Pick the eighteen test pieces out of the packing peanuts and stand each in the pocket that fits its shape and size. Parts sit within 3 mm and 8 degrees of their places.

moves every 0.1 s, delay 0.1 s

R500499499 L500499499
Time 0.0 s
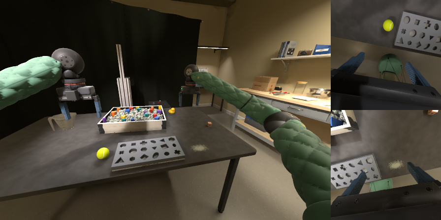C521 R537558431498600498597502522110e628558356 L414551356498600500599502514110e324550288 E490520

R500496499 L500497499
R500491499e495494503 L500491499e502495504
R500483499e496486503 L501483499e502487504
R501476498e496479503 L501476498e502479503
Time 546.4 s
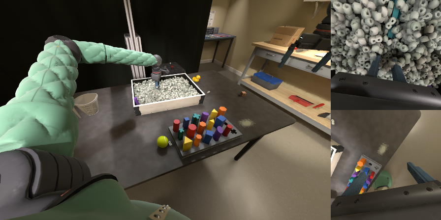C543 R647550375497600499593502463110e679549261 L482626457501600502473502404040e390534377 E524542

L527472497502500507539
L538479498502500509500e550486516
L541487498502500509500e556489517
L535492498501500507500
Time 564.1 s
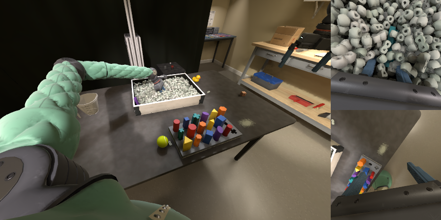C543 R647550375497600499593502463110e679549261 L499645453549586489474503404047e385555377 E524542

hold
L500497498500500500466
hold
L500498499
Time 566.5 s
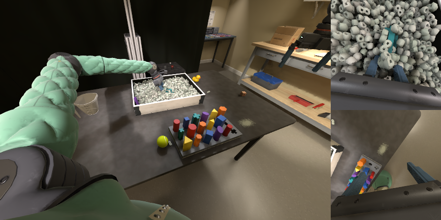C543 R647550375497600499593502463110e679550261 L497633453543590491474503404036e384550376 E524542

L500473500505501523500
L502473501506503524500
L503472502507504526500e547468514
L505471502508505527500e554465514
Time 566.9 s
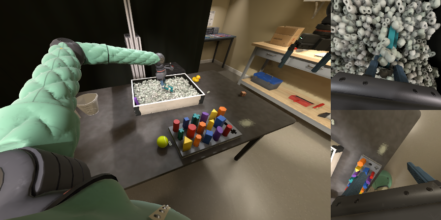C543 R647551375497600499593502463110e679549261 L496622454512599498470502405036e392536378 E524542

L508472501509506527500e557467512
L511473500510508528500e557478512
L513474499510510529500e557489512
L514477497511510529500
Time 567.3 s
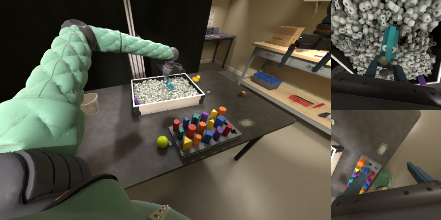C543 R646551375497600499593502463110e679549261 L500611455475596512461501408036e410522382 E524542

L515477495513511529500
L517479493515511529500
L519481492515510528500e565483501
L518484491514509524500e560486499
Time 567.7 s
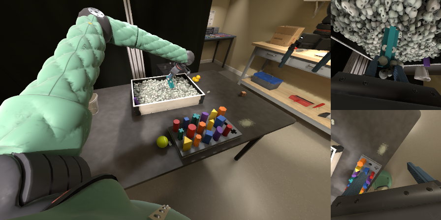C543 R646550374497600499593502463110e678549261 L506602453443575535447499415036e430514383 E524542

L515486492513508520500e550491498
L509487494509506514500e536496499
L504489496505503508500
L500493498
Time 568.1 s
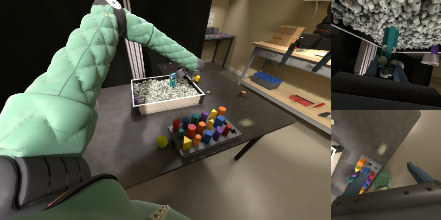C543 R646551374497600499593503463110e678549261 L512597451431552551439498421036e446506382 E524542

L499498499501501501500
hold
hold
hold
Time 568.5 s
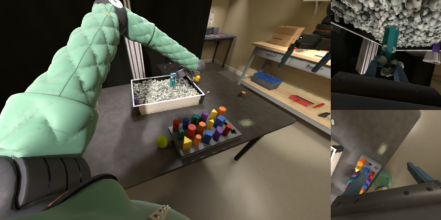C543 R646551375497600499593502463110e678549261 L512596451431550552439498421036e448505381 E524542

L499498499
L498498499
L497499499
L497499500
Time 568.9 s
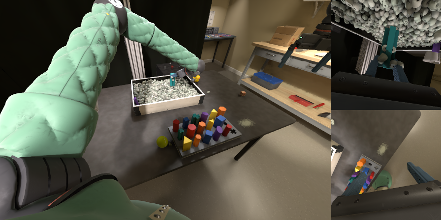C543 R646551374497600499593502463110e678549261 L512596451431550552438498421036e448505381 E524542

hold
hold
hold
hold
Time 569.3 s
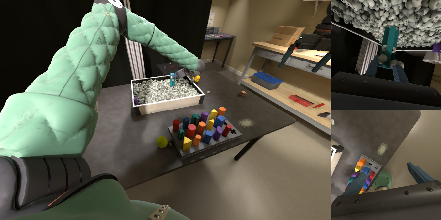C543 R646551374497600499593502463110e678549261 L512596451431550552439498421036e448505381 E524542

hold
hold
hold
hold
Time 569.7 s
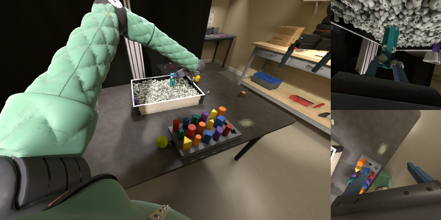C543 R646551374497600499593502463110e678549261 L512596451431550552438498421036e448505381 E524542

hold
hold
hold
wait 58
L504497493
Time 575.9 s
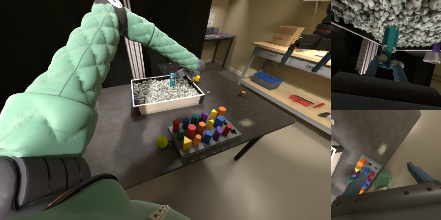C543 R646551374497600499593502463110e678549261 L512596451431550552439498421036e448505381 E524542

L511496486
L522494475
L530493466500501500500e529500498
L536492459500502500500e534499497
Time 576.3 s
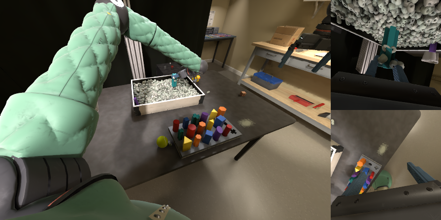C543 R646551374497600499593502463110e678549260 L517595446431550552438498421036e451505381 E524542

L537491459500502500500e534499496
L537494460500502500500
L538497460500504500500
L536498460500504500500e536505496
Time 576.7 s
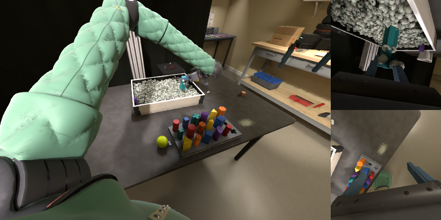C543 R646551375497600499593503463110e678549261 L532592429433550555436498423036e462501379 E524542

L535497460500504500500e536505495
L535498459499504500500e537505494
L535500458499504500500e537506493
L534500459500504500500e539504491
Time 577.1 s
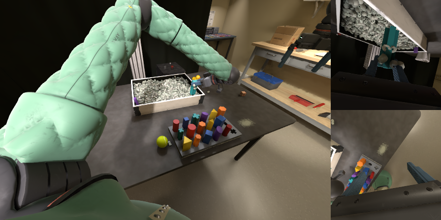C543 R646551375497600499593502463110e678549261 L548592412436550559431497427036e474501376 E524542

L534500460500504500500e546493482
L535499460500505500500e548492479
L537499459500505499500e544501482
L537501458499504499500e542507484
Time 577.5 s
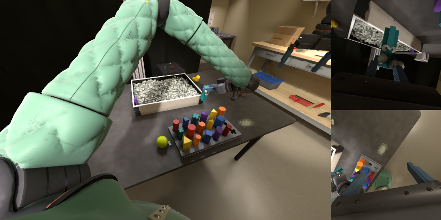C543 R646551375497600499593502463110e678549261 L562593396440550563427497432036e490497369 E524542

L536501459500504500500e548497474
L536501460500504500500e549497471
L537501460500504500500e545505476
L536503460499503500500e540515482
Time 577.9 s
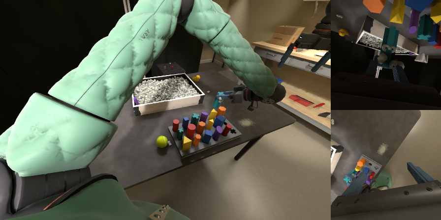C543 R646551375497600499593502463110e677549262 L578593379444550566423497437036e507494358 E524542

L535506460500503500500e540519482
L532512462e539523483
L530518463e540527483
L524526470500501500500e536531486
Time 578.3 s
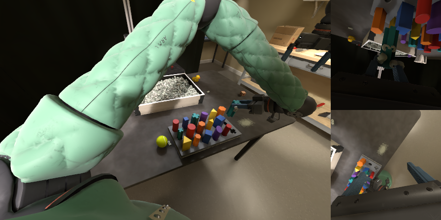C543 R645551375497600499593502463110e677549262 L593597363447550568420497440036e522498351 E524542

L517533479e530535491
L509532490e521532496
L502528497500500499500
L498523500e507530507
